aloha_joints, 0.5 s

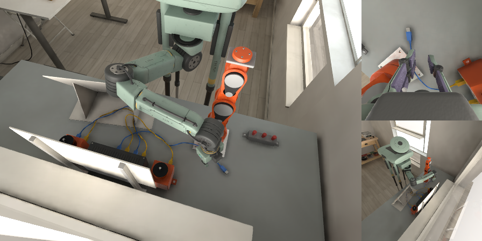R joints 34 106 -85 110 111 -82 25, 637 213 99, -5 15 -99, 78 -61 -13, 30. Torso joints 616. Base. Camera 934 152 860, -50 -11 -86, -27 96 3
[0.600, 1.851, -1.478, 1.923, 1.944, -1.426, 0.429, 0.25, 0.616, 0.000, 0.000, 0.000]

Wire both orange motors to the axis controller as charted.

[0.347, 1.838, -1.568, 1.740, 1.975, -1.546, 0.347, 0.25, 0.616, 0.000, 0.000, 0.000]
